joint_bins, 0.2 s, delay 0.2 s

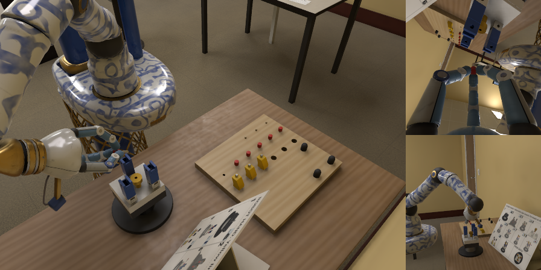R joints 31 44 -26 79 46 113 124, 427 -188 237, -3 84 -55, -99 4 11, 7, tips 0 -13 146, 12 7 146, -6 4 144. Torso joints 570. Base. Camera 873 -322 704, -54 45 -71, 66 75 -2

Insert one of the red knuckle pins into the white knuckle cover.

149 156 153 113 119 127 155 0 128 128 128 128 128 128 127 128 128 129 128 128 128
